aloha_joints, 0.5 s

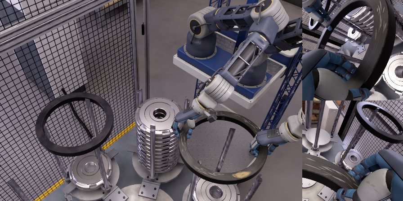R joints -84 55 -65 101 25 34 87, 680 155 1086, 26 26 -93, 52 -85 -9, 21, tips 11 23 104, 13 57 105, 2 57 105, -11 55 102. L joints 88 39 56 107 2 50 -104, 553 394 1108, 5 12 -99, -46 88 9, 22, tips 12 -22 104, 18 -56 104, 3 -56 105, -11 -59 102. Torso joints 655. Camera 1181 486 1940, -47 -46 -75, -70 72 0
[1.536, 0.676, 0.974, 1.870, 0.030, 0.871, -1.822, 0.27, 0.012, -0.022, 0.104, 0.018, -0.056, 0.104, 0.003, -0.056, 0.105, -0.011, -0.059, 0.102, -1.462, 0.960, -1.141, 1.758, 0.432, 0.593, 1.516, 0.26, 0.011, 0.023, 0.104, 0.013, 0.057, 0.105, 0.002, 0.057, 0.105, -0.011, 0.055, 0.102, 0.655]

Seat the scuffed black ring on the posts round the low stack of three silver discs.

[1.606, 0.740, 1.008, 1.839, -0.053, 0.901, -1.812, 0.09, 0.017, -0.060, 0.085, 0.017, -0.037, 0.097, 0.004, -0.044, 0.100, -0.010, -0.050, 0.099, -1.512, 0.999, -1.143, 1.731, 0.441, 0.632, 1.575, 0.08, 0.015, 0.062, 0.083, 0.017, 0.032, 0.095, 0.003, 0.045, 0.101, -0.010, 0.048, 0.100, 0.655]
